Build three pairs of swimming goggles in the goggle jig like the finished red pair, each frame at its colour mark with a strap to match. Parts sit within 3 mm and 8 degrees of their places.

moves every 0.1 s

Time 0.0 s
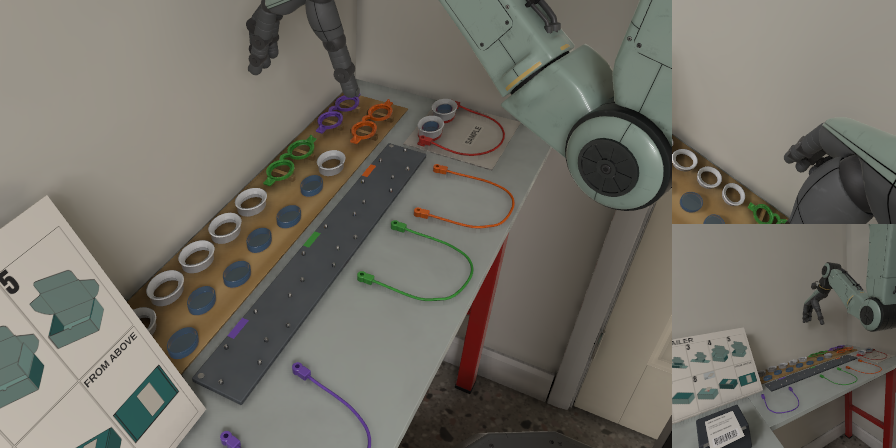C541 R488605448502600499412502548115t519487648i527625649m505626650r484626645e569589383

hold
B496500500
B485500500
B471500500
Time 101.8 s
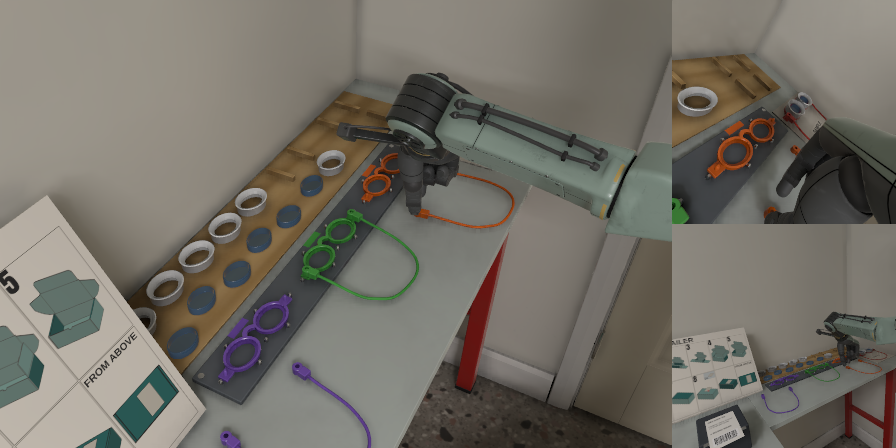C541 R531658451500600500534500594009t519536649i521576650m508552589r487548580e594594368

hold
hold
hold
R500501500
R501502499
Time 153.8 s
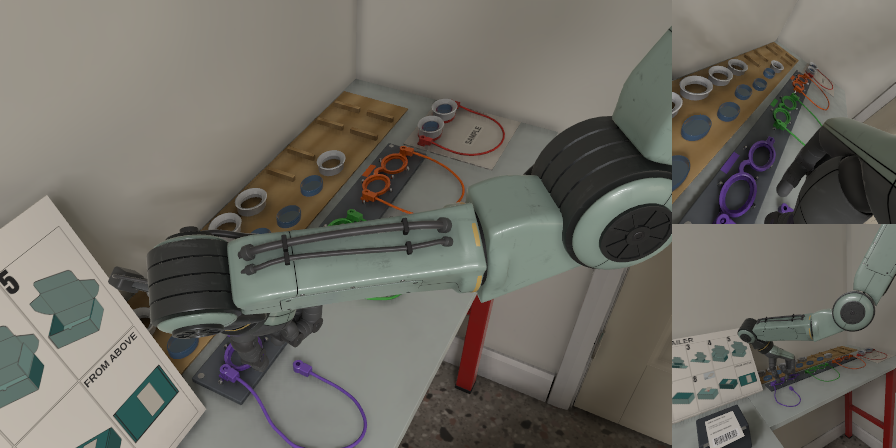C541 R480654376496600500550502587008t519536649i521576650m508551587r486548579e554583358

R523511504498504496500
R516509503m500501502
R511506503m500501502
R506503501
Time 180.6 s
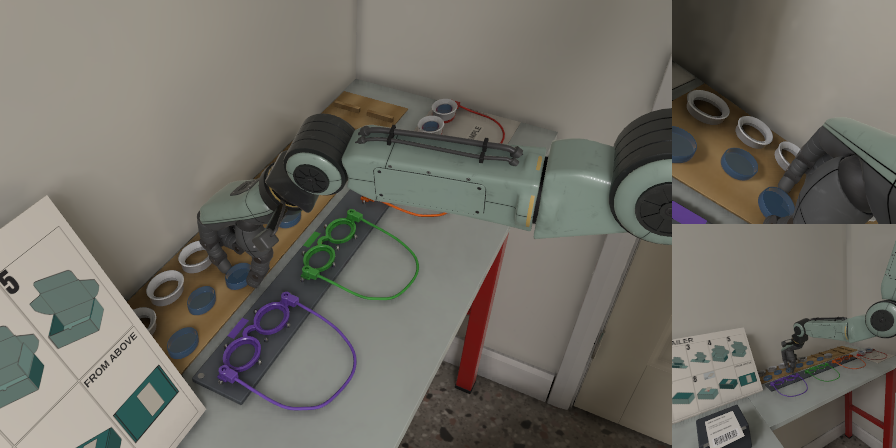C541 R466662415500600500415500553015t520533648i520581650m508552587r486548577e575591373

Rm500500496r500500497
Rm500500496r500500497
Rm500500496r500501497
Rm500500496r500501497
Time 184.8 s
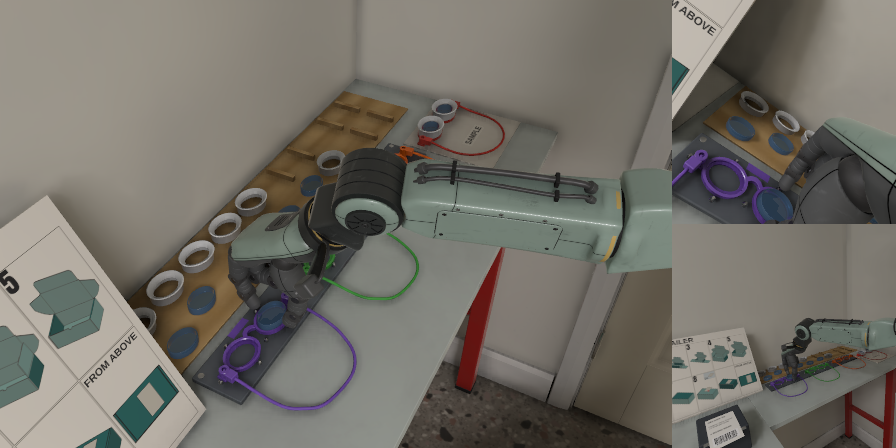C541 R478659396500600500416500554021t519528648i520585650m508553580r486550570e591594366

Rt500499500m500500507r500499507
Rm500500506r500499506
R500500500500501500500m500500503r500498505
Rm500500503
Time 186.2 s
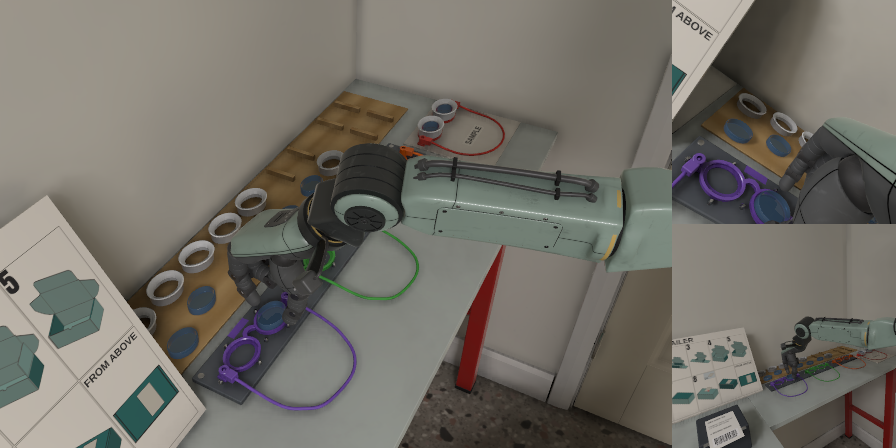C541 R478658396500600500416500554022t519528648i520585650m508552589r486548580e591594366

R499499500t500504500
hold
Rt501507498i501493498m500500499r500501499
Rt500501500i500499500m500501500r500501500
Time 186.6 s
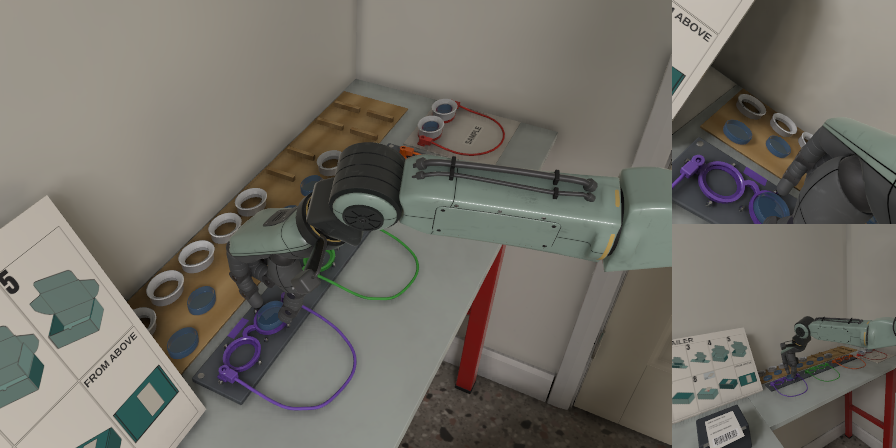C541 R478657396500600500416500554014t519532649i521578650m508552589r486548580e591594366

R500501500i500499500
R500502500t500503499i500496499m500500499r500500499
R500504500t500501500i500502500m499500500r500500501
R500505500
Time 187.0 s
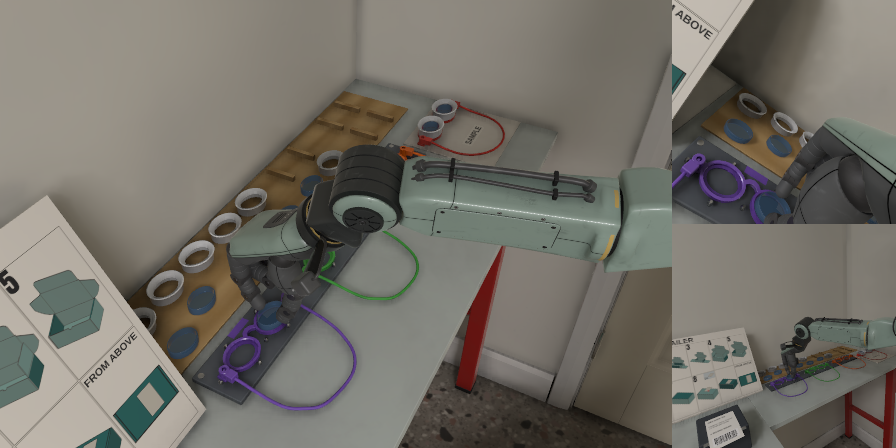C541 R478658396500600500416500554008t520536648i521574649m508552589r486549579e591594366

R500505500m500500501
R500505500i499503501
Rt500500501
Rt500502500i500498500r500500499
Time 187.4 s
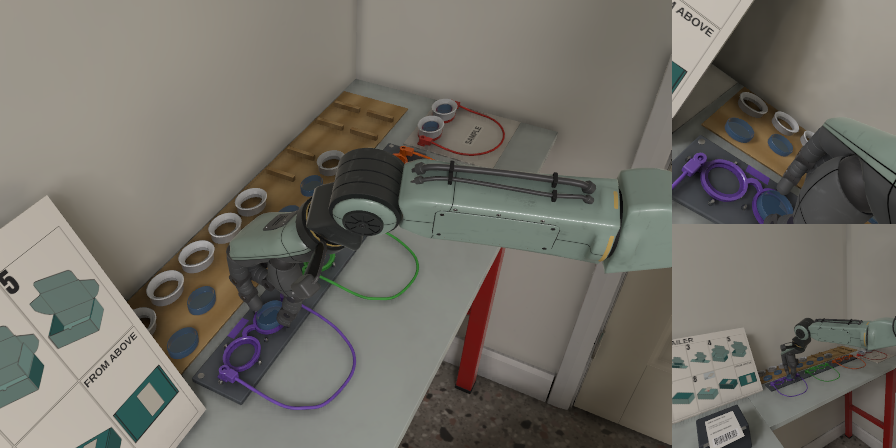C541 R478659396500600500416500554012t520534648i521579650m508553590r486549580e591594366

R500504501t501506499i501492498m500500497r500500497
Rt501506498i501494498m500499496r500500496
R501504500t500504499i500496499
R501505500i500497499m500500496r500500497
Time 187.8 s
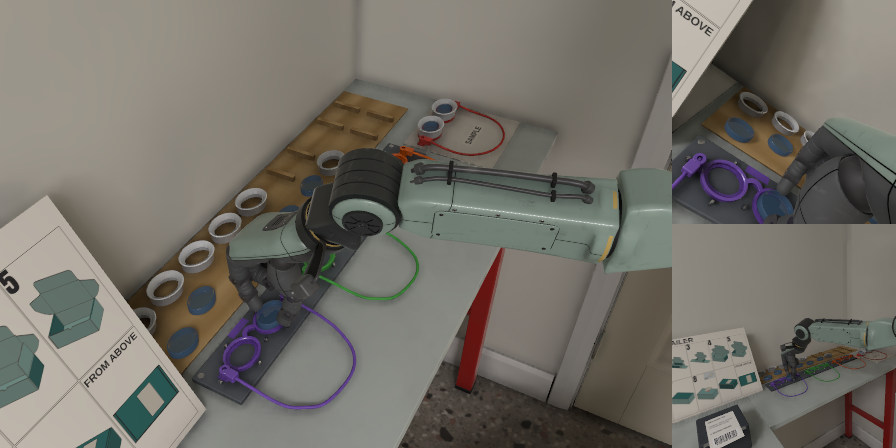C541 R477659396500600500416500554012t520533648i521578650m508552586r486549576e590594366

Rt500507499i501494499r500500497
Rm500500497r500501497
Rm500500497
Rr500501498
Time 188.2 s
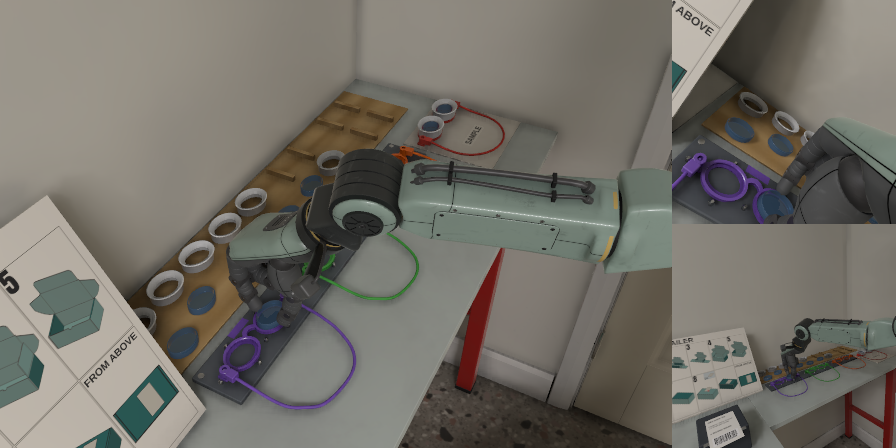C541 R477659396500600500416500554012t519534649i521578650m508552582r486550573e590594366

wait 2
R501506500m500500501r500500501
R501507500m500500502r500499502
R501508500
Rm500500502
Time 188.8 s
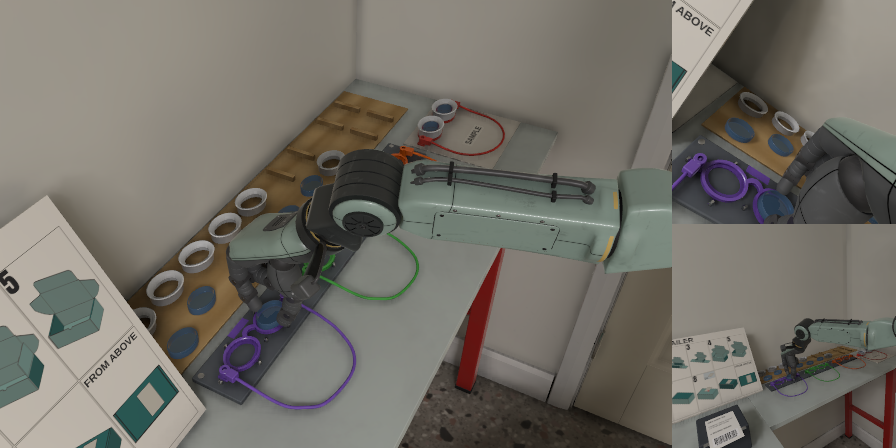C541 R477659396500600500416500554013t519534649i521578650m508552582r486550573e590594366

Rr500500501
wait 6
R501509501
hold
R501508500
hold
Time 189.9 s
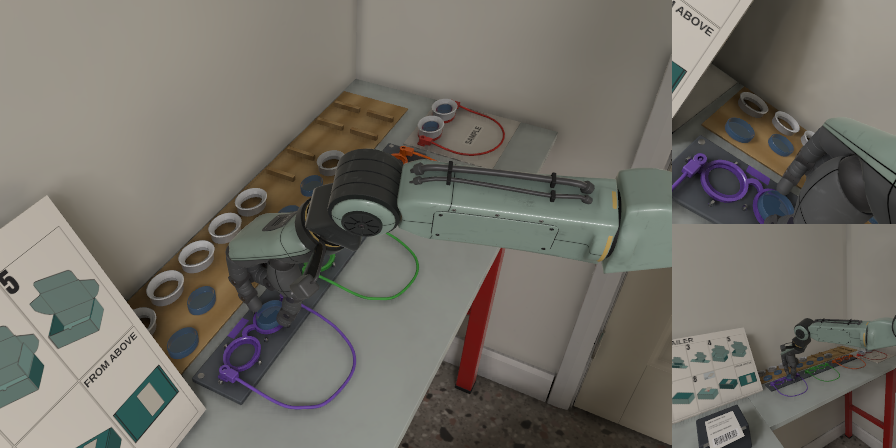C541 R477659396500600500416500554013t519533649i521578650m508552584r486549574e590594366

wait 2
R501505500
R502502500
R501500500
R501498500
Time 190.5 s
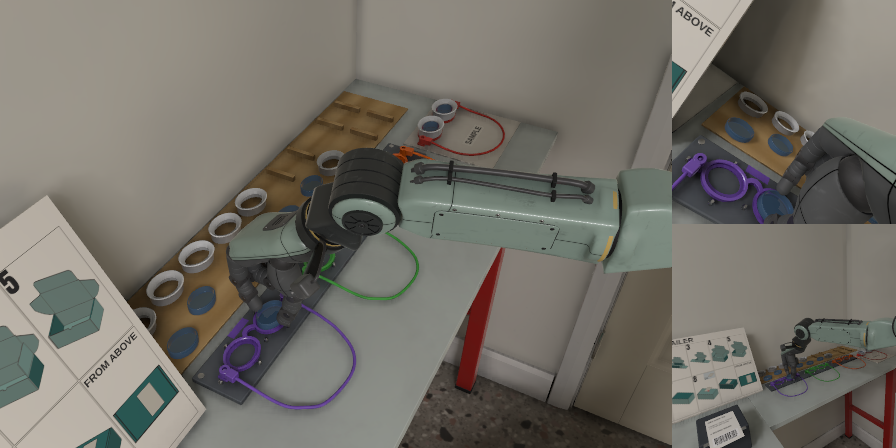C541 R477659396500600500416500554012t519534649i521578650m508552584r486549574e591594366

hold
Ri501493499
Rt500505499i500494499
hold
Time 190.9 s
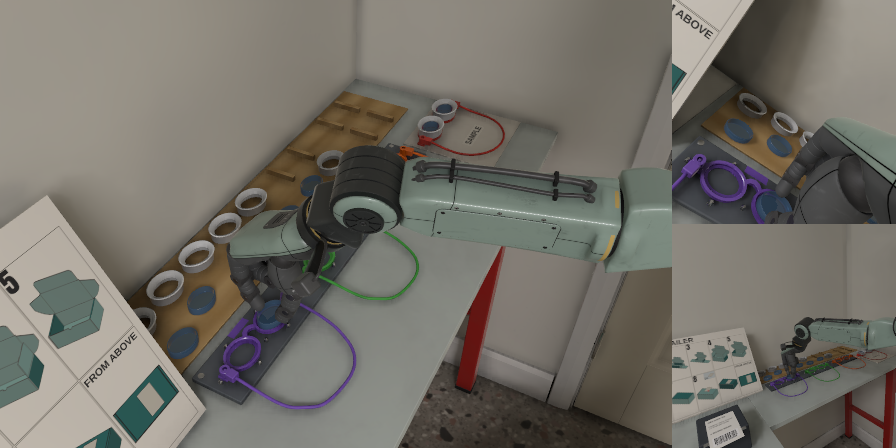C541 R478658396500600500416500554007t519538648i521574650m508552584r486549574e591594366

R500501500t500506499i500495499
Rt501506499i501494499
Rt501507498i501494498m500500499r500500499
Ri501493498
Rt501507498i501492497m500501497r500501498
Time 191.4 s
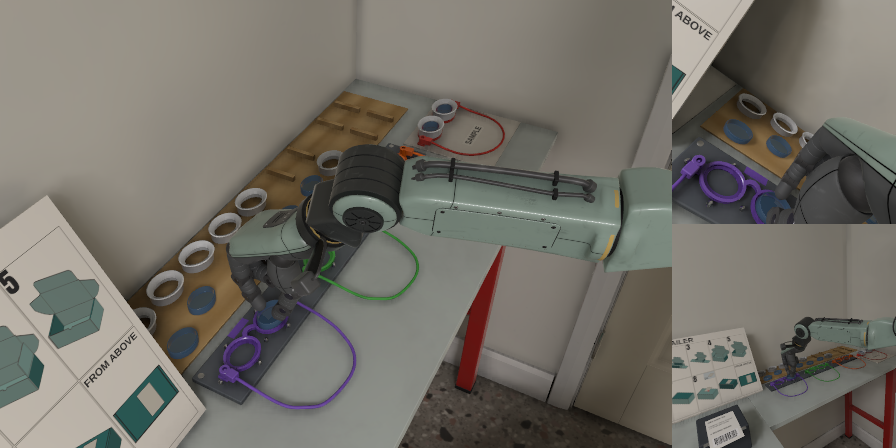C541 R478658396500600500416500554002t520541647i521572649m508552583r486549574e591594366

Ri501491497m500500497r500501497
R500505500i501492497m500500496r500501497
R500508500t501506499i501493498m500500496r500501497
R501510500t501506499i501494498r500501497
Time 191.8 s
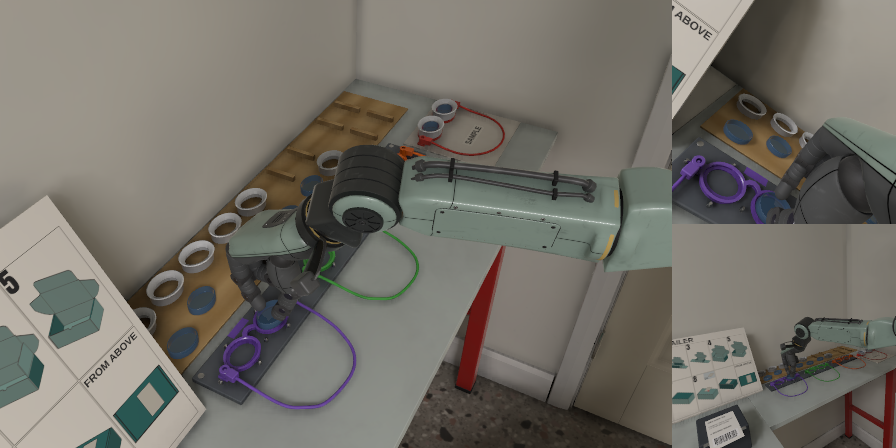C541 R477658396500600500416500554002t519541647i521572649m509553578r486551570e590594366

R501511500t501505499m500501497r500501497
hold
R501512500i501495499
hold
Ri501494499
Ri501495498
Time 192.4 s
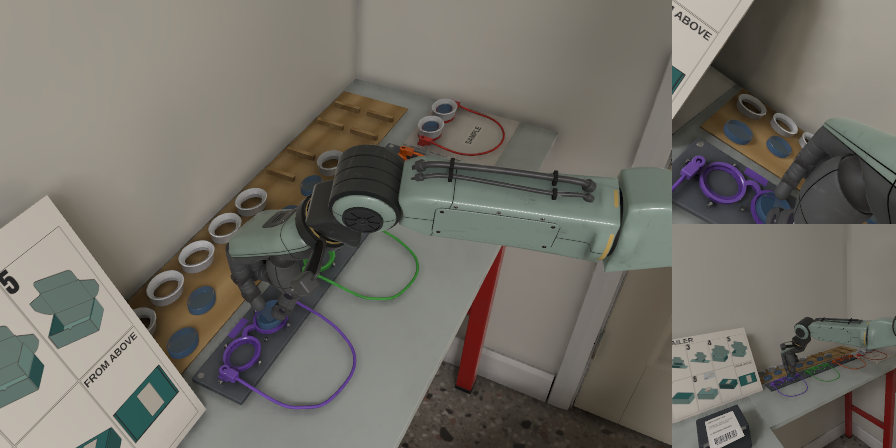C541 R477658396500600500416500554002t519541647i521571649m509554576r486552567e590594366

hold
Rt501503500i500497499
Rt501504499i501495499
Rt501507498i501492498
R501512500
Ri501493498
Rt501507499
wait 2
R501509500t501506499i501494498
R501506500t501505499i501495498
R501504500t501504499i501496499
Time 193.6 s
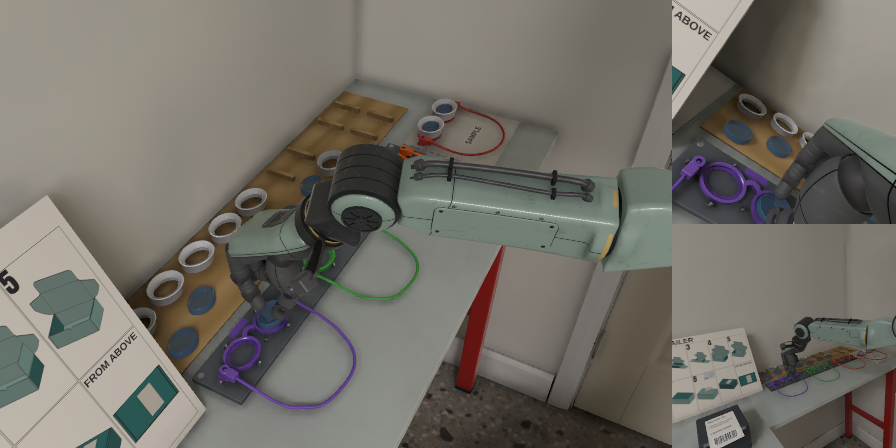C541 R477658396500600500416500554002t519541648i521572649m509554576r486552567e590594366

R501501500t501503499
Rt501499500i500500499m500500502r500499503
Rt500491501i498507500m499499509r500499506
Rt500487501i498512501m499499508r501496509
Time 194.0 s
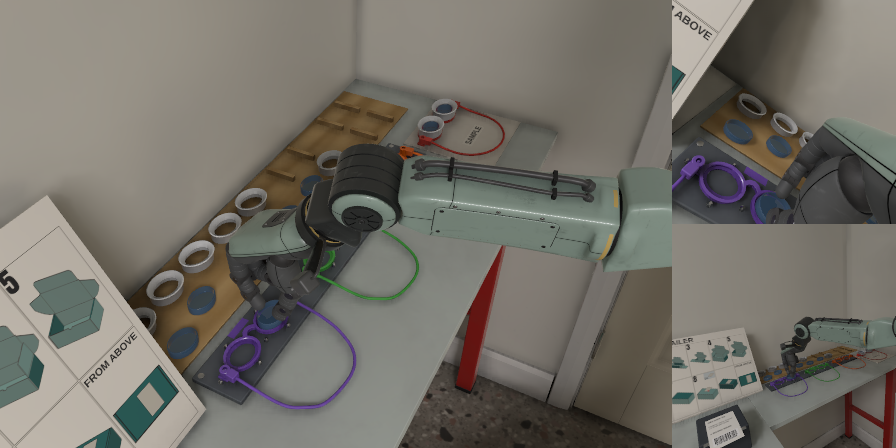C541 R477658396500600500416500554006t520539648i521575649m508553581r486550572e591594366

Rt500486501i498512501m499499510r500497508
Rt500489501m500500506r500499506
Rt500496500m500499504
Rt500499500m500500502
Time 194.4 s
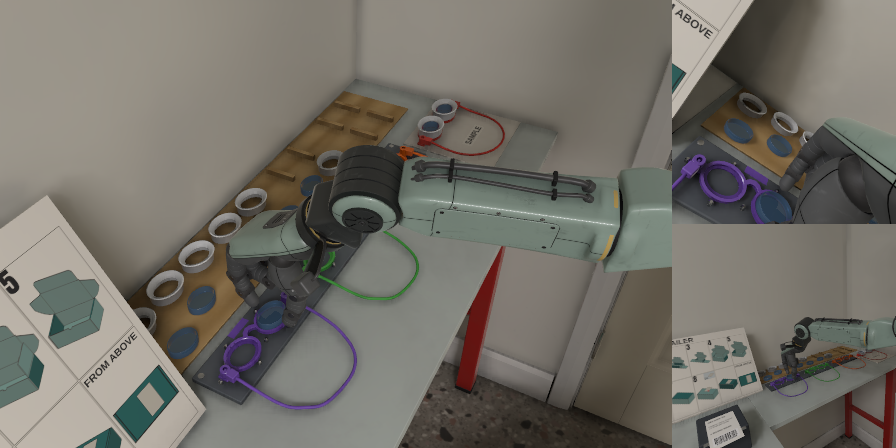C541 R478658396500600500416500554023t519526649i520585650m508552588r486548579e591594366

Rt500501500r500500501
Rt500501500
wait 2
R497496499
R493492497
R484492494500501500500
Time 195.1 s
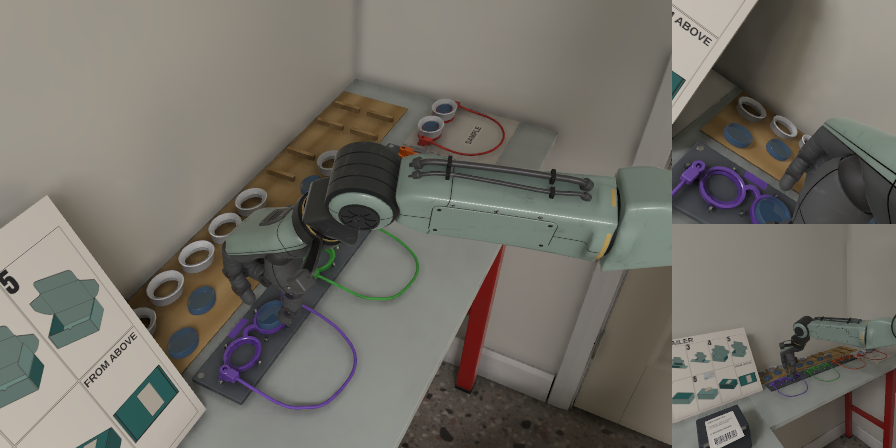C541 R476656395500600500416500554022t520527649i520585650m508552589r486548580e590594366

R475496491500502500500
R471498489499503500500
R471500488499503500500t500499500i500501500
R471500489500503500500
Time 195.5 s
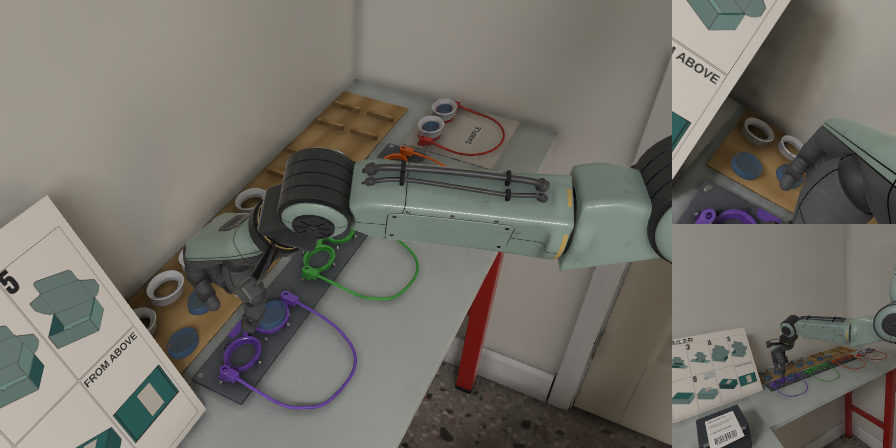C541 R464655391500600499418501558022t520527649i520585650m508552589r486548580e578592367

R471500490500503500500
R475501491500502500500
R480501493500501500500
R486501495500501500500
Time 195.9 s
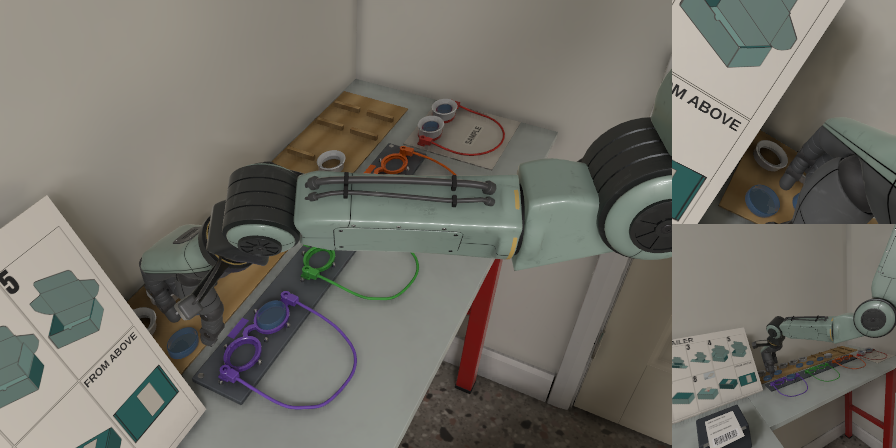C541 R453656387501600500420501560024t519526649i520586650m508552589r486548580e566589367

R492502497
R497501499
hold
hold
hold
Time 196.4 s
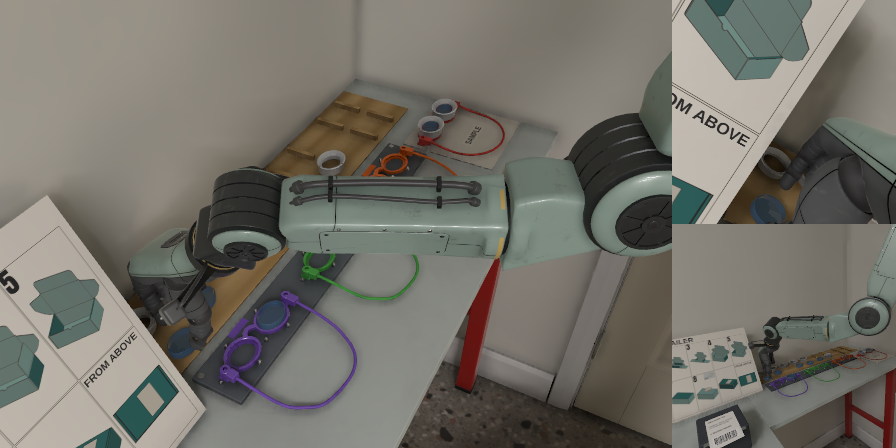C541 R451656386501600500421501561024t519526649i520586650m508552589r486548580e564588366

R500501500
R499502501
R499502501
R500503501
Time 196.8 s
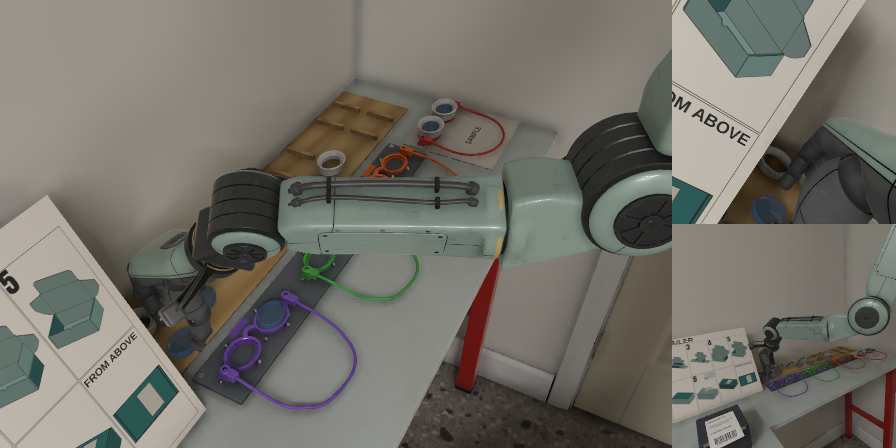C541 R451657386501600500421501561024t519526649i520586650m508552589r486548580e563588366

R500505501
R500506501
R500505500
R500505500
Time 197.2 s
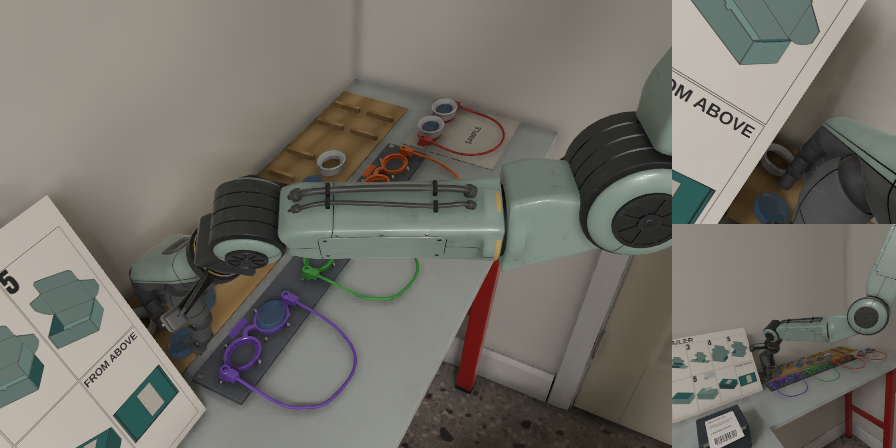C541 R451660386501600499421501561024t519526649i520586650m508552589r486548580e563588367

R500506500
R500505500
R500504500
R500504500
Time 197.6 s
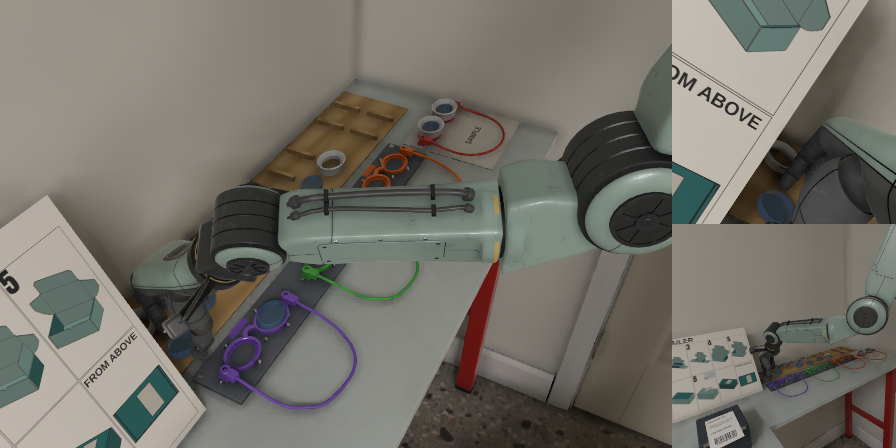C541 R451662386501600499421501561024t519526649i520586650m508552589r486548580e562587367

R501503500
R501500500
hold
R500500500
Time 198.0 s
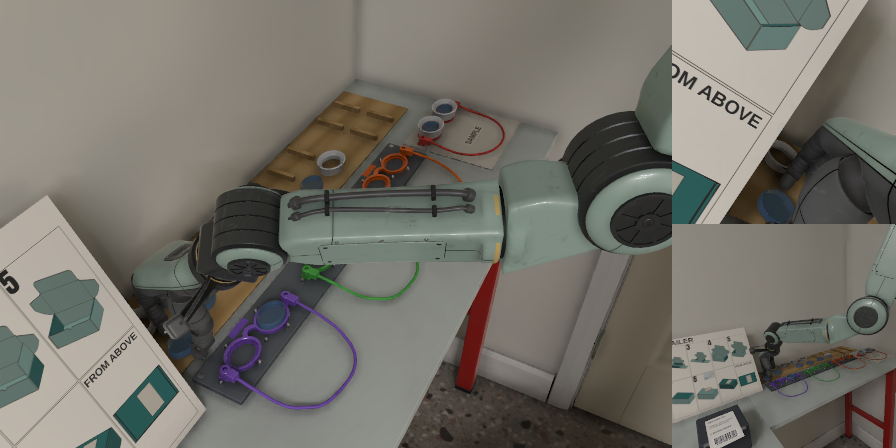C541 R451662386501600500421501561024t519526649i520586650m508552589r486548580e562588367

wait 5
R500501500t500502500i500498500
Rt500505500i500496500
hold
Rt500504500i500495500
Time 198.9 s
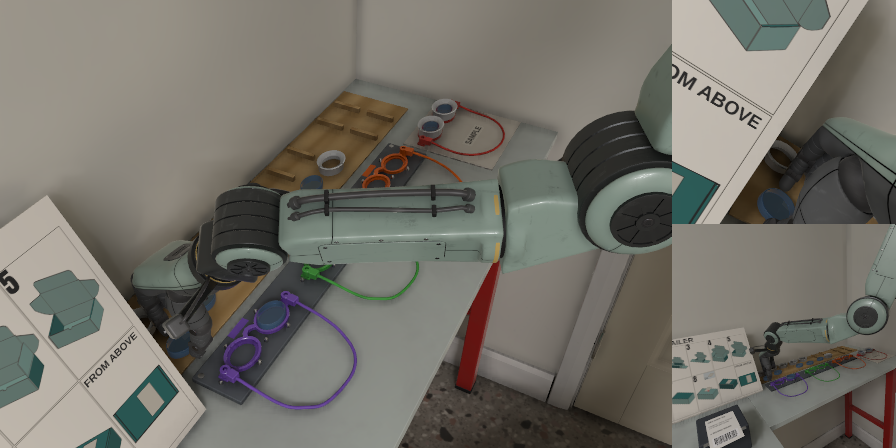C541 R451662386501600500421501561019t520530649i520584650m508552589r486548580e562587367

Rt500504500i500495500
Ri501495500
Rt500504500i501494500
Rt500501499i500496499
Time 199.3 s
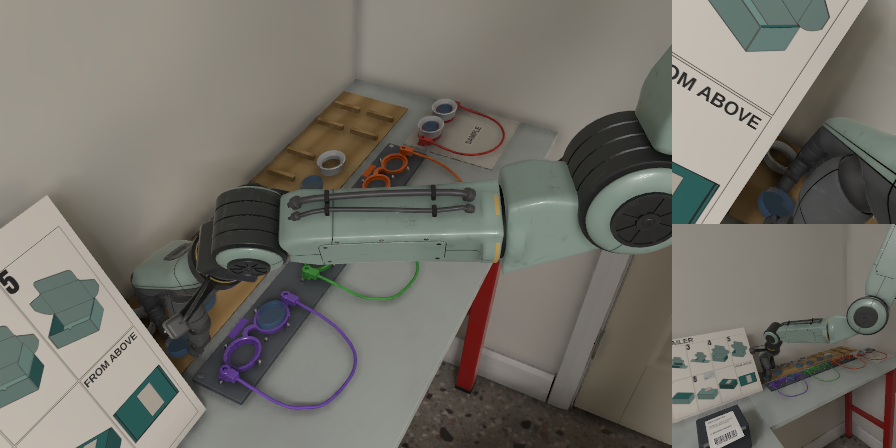C541 R450662386500600500421501561015t520533649i520582651m508552589r486548580e562587367

Rt500505498i500493498m500500497r500500497
R501501500t501507498i501492498m500500496r500500496
hold
R500500500m500500496r500500497
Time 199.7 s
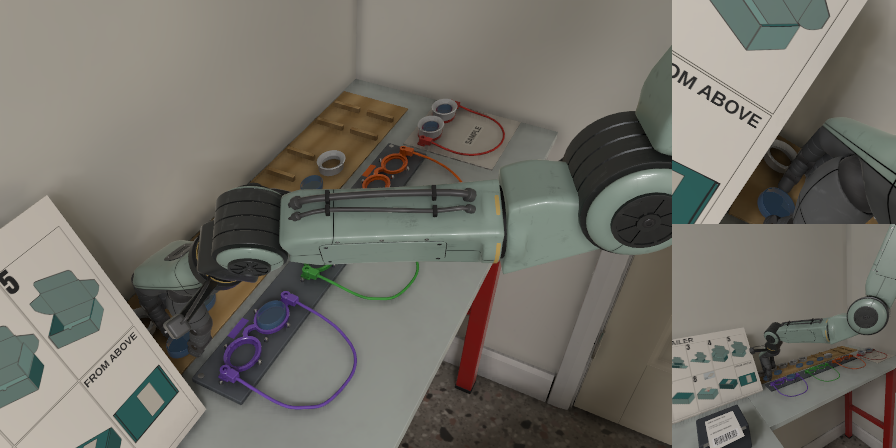C541 R451662386501600500421501561014t520533648i520580650m508552586r486548576e563588367

Rm500500496r500500497
Rm500500496r500500497
Rm500500496r500501497
R500498500m500500496r500501497
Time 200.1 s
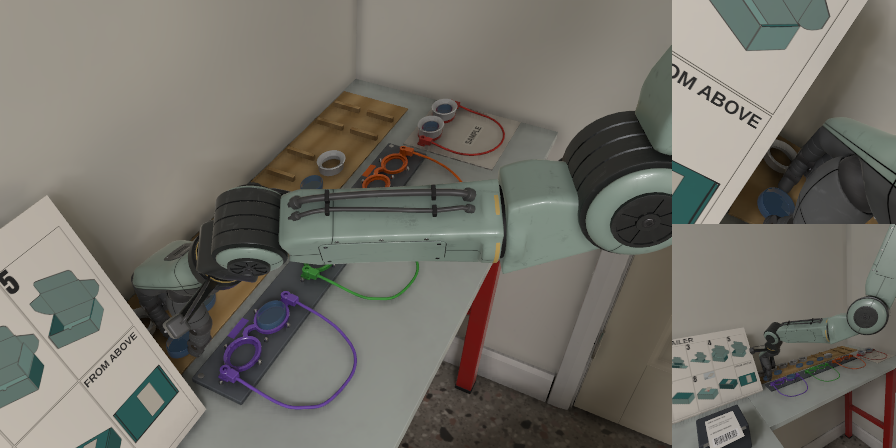C541 R451662386501600500421501561014t520533648i520580650m508552580r486549572e562588367

R501492499
R505486498m500501497r500501497
R515484495500501501500
R526488493
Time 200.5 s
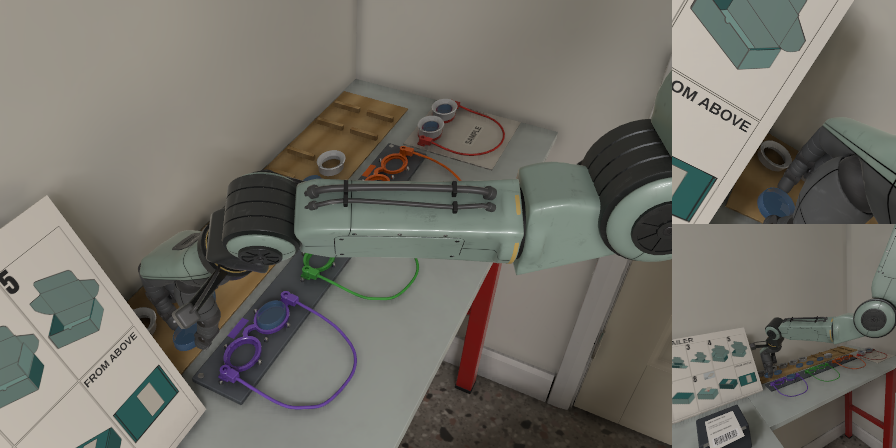C541 R455656385500600500421500562015t520533648i520580650m508553577r486550569e567589366

R532494493500502500500m500501499r500501498
R532500493
R526505494500501499500
R518508496
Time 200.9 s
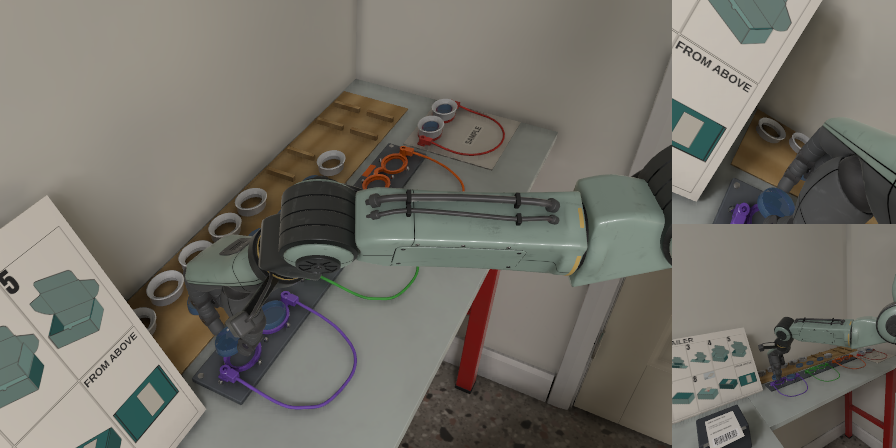C541 R468656382500600500422500563015t520533648i520580650m508554576r486551567e580593365

R510508498
R506507498
hold
hold
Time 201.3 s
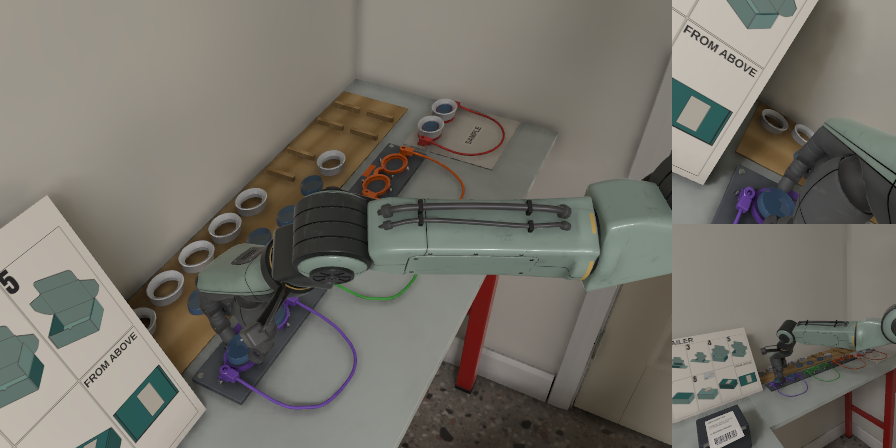C541 R470658381500600500422501563015t520533648i520580650m508554576r486551567e583593365

hold
R500501500500501500500
hold
R500501500
R500502500
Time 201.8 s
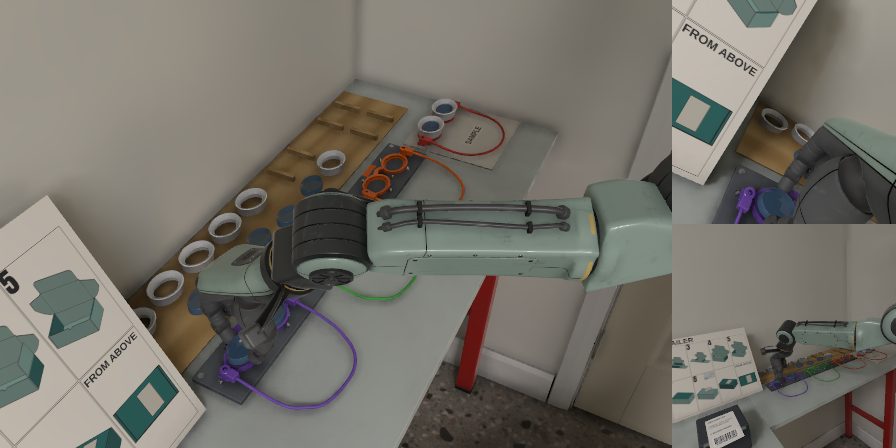C541 R470659381500600500423501564015t520533648i520580650m508554576r486551567e583593365

R500503500
R500502500
R500502500
Rt501505499i500495499
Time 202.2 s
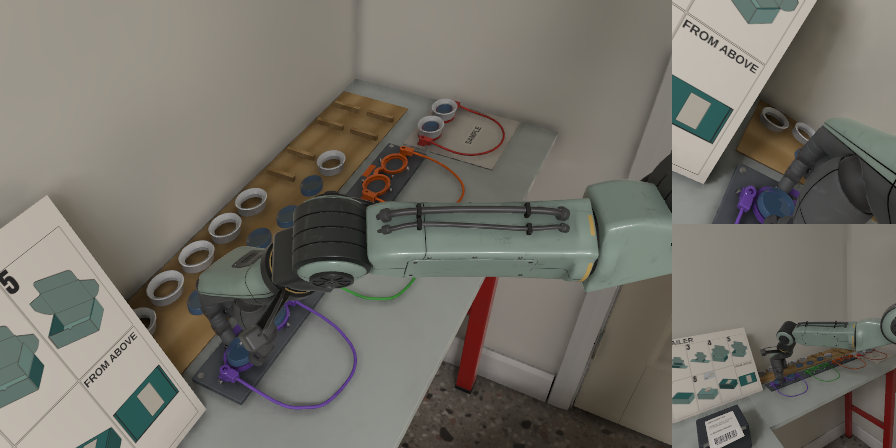C541 R470660382500600500423500564015t520533648i520580650m508554576r486551567e583593365

R500500500m500500501r500500501
Rt501506499
Ri501494499
Rr500500501
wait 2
R500500499t501505499i501495499
Rt500502500i500498500
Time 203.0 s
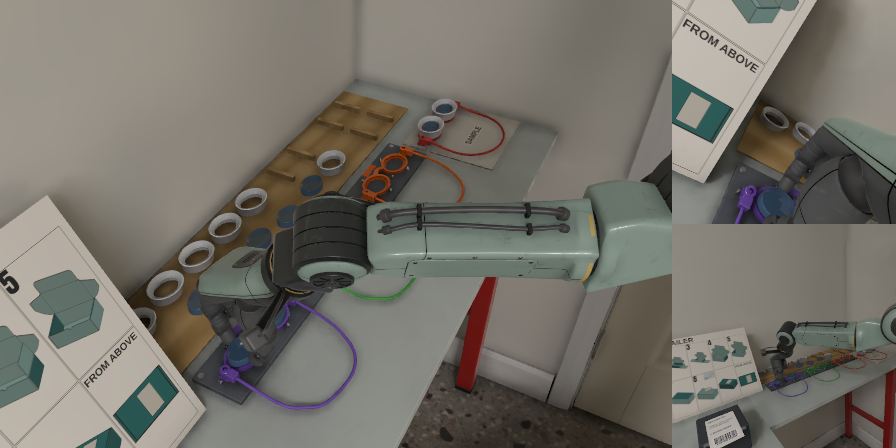C541 R470660382500600500423501564015t520533648i520581650m508554577r486551569e583593365

Rt500499500i500501500
hold
Rt500499500
Rt500499500i500501500
Rt500498500i500502500
Rt500497500i499503500
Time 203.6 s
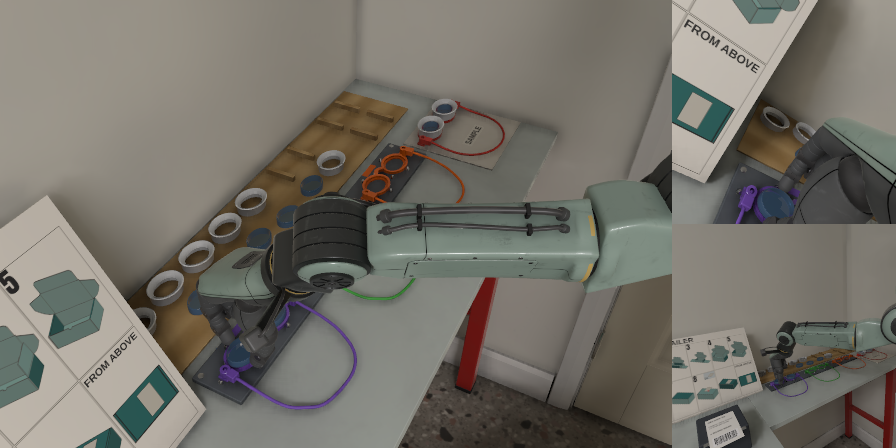C541 R470660381500600500423501564019t520531648i520583650m508554577r486551569e583593365

Ri500502500m500499504r500499503
Rm500498508r500499506
Rt500499500m500498509r500498508
Rm500498505r500499506
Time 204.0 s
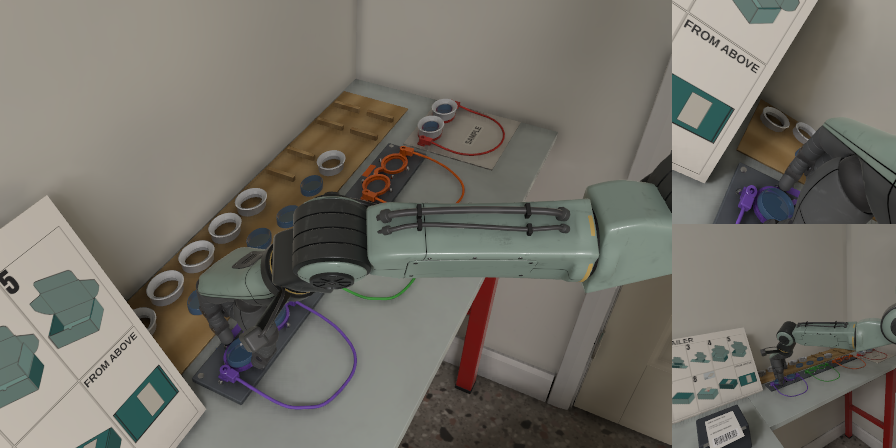C541 R470660381500600500423501564021t520529648i520585650m508552584r486550574e583593365

Rm500500503r500499505
Rm500500503
hold
Rm500501502
